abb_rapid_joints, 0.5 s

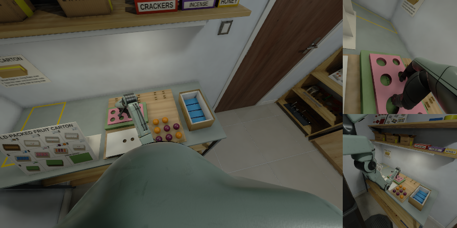R joints -16 21 92 17 -79 -27, 649 238 65, 1 0 -100, 72 70 1, 25, tips 20 24 148, 20 83 149, 8 52 82, -13 50 73. Torso joints 626. Base. Head -12 57. Camera 98 -14 813, 53 -11 -84, -20 -98 0
MoveAbsJ [-15.6,21.3,91.6,17.0,-79.4,-26.9], vmax, fine, tool0;
g_MoveTo 24.7;
Set_thumb [19.6,24.0,148.3];
Set_index [20.2,83.3,149.2];
Set_middle [7.8,52.5,82.1];
Set_ring [-13.4,49.8,73.2];
Set_torso [625.9];
Set_base [0.0,0.0,0.0];
Set_head [-11.6,57.3];

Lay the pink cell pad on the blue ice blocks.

MoveAbsJ [-15.5,22.3,94.3,16.9,-82.9,-25.9], vmax, fine, tool0;
g_MoveTo 8.8;
Set_thumb [20.7,40.2,145.3];
Set_index [21.4,70.3,146.2];
Set_middle [7.8,53.5,76.6];
Set_ring [-13.4,51.2,68.7];
Set_base [-0.1,0.0,0.0];
Set_head [-11.7,57.2];
